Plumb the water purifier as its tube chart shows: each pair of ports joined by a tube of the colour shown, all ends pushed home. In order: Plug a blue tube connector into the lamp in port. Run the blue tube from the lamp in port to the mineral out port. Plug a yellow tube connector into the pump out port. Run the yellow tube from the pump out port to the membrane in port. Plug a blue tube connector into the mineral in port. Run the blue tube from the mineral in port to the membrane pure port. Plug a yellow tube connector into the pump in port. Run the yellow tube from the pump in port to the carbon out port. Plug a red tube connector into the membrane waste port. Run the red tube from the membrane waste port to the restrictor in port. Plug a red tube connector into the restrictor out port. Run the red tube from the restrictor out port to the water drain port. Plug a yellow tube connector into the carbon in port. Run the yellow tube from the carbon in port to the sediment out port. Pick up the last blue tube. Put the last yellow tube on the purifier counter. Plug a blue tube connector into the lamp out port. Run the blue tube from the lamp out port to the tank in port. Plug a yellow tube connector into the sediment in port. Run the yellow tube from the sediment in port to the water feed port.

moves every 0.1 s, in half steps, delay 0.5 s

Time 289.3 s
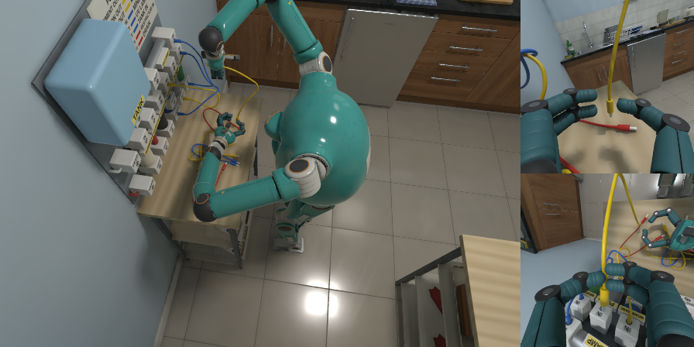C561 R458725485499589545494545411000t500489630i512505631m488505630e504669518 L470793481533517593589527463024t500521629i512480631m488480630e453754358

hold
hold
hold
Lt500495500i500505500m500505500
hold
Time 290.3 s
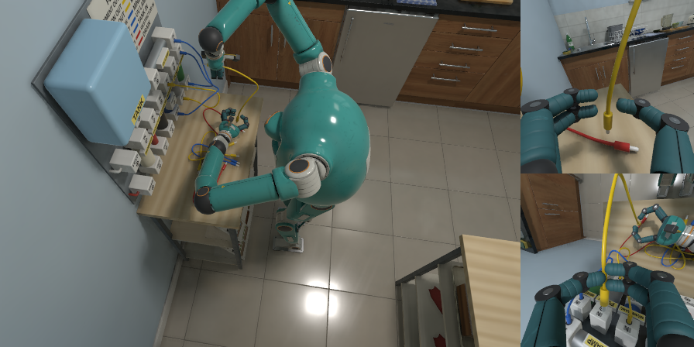C561 R458725485499589545494545411000t500489630i512505631m488505630e504669518 L473794488533517593590522463018t500518629i512483631m488483630e453756364

Lt500496500i500505500m500505500
Lt500496500i500505500m500505500
Lt500496500i500505500m500505500
Lt500495500i500506500m500505500
Lt500500499i500506499m500506499
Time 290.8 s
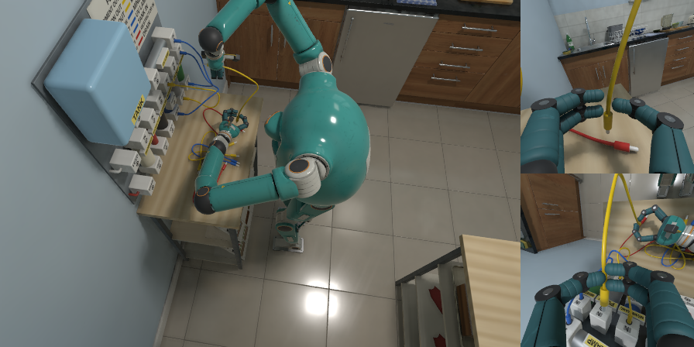C561 R458725485499589545494545411000t500489630i512505631m488505630e504669518 L473794488533517593590522463008t500514629i512489631m488489630e453756364

L500500500499500498500i500507499m500506499
Lt500497498i500503498m500502498
Lt500493497i500504497m500503498
Lt500490495i500505495m500504496
hold
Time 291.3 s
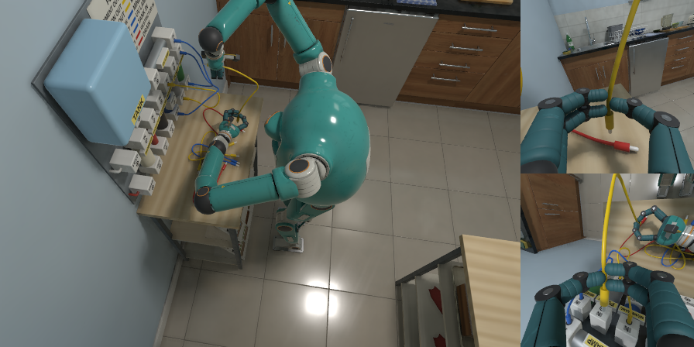C561 R458725485499589545494545411000t500489630i512505631m488505630e504669518 L473794488533517593590522463001t500512631i512493633m488493632e453756364

hold
hold
hold
R496502501 L497498492499502504500m500506497
R491502503502500499500 L493496486501504510500
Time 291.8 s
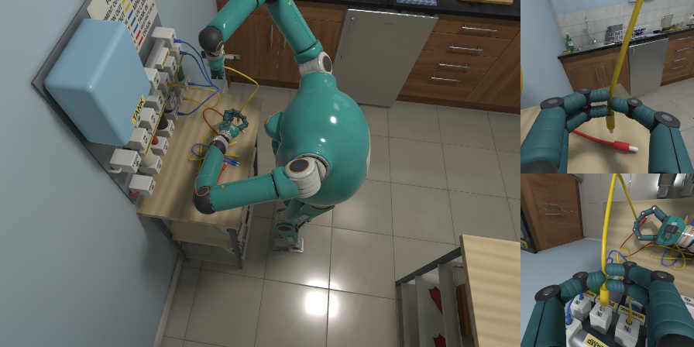C561 R458725485499589545494545411000t500489630i512505631m488505630e504669518 L473794488533517593591521463000t500511630i512495631m488494631e453756364

R483502506 L489496476501508515500
R479504507502500499500 L487496470500510517500
R477506508504500499500 L485492469498512520500
R476508511504500499500 L484492467499512522500
R474508511 L482490466499514522500
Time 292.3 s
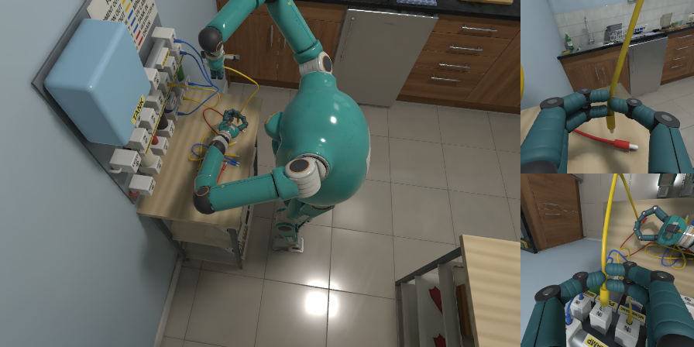C561 R458725485499589545494545411000t500489630i512505631m488505630e503670518 L472794486534518592589525462000t500511630i512495631m488494631e453755363

R474510509502500499500e490506491 L482492466499514522500
R474510511504500499500 L479490469497512522500
R474510511 L481494471497512522500
R477504512503498501500 L479488476500512523500
R477512512 L481496475499512522500
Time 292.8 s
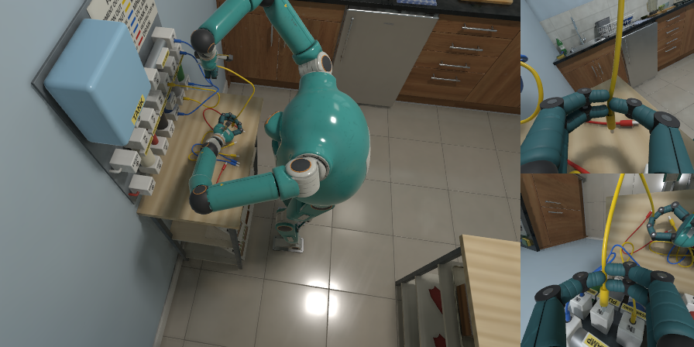C561 R451727488500588547495547412000t500489630i512505631m488505630e500672517 L468792477540525588578540453000t500511630i512495631m488495631e451744359

R479516512 L479494476498512524500
R479516512 L479494476498510524500
R479518512 L477494478498508524500
R481518511 L478494480498508524500
R481518511 L477496478496506525500
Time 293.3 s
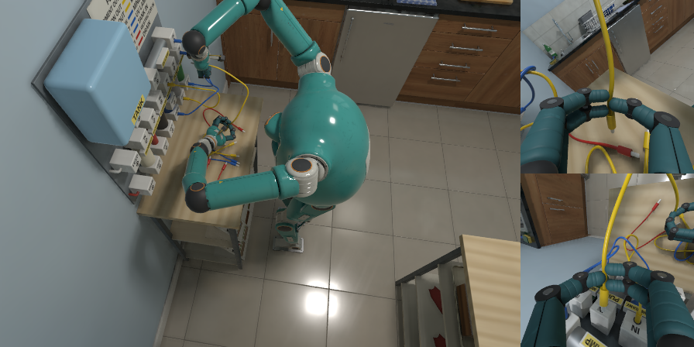C561 R444730491500587549495549413000t500489630i512505631m488505630e496674515 L462790469543535583562555444000t500511630i512494631m488495631e451734357

R481518511 L476496479497506527500
R483518512 L476496479497506527500
R483520512 L476496481496504525500
R483520512e493506498 L474494481498504524500
R484520514 L472496482498504524500
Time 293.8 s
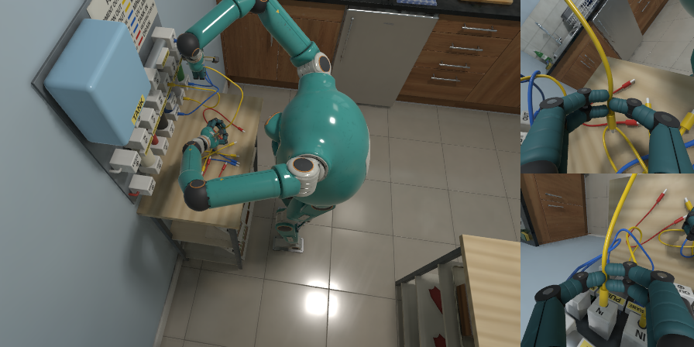C561 R439734494500587549496549413000t500489630i512505631m488505630e493678516 L456789463540547579543566439000t500511630i512494631m488495631e452726354

R483520512 L471496485497504527500
R484522514 L470498487496504525500
R486520514 L469498492496506525500
R488520513 L468498492496506525500
R489518512 L467498497499504526500
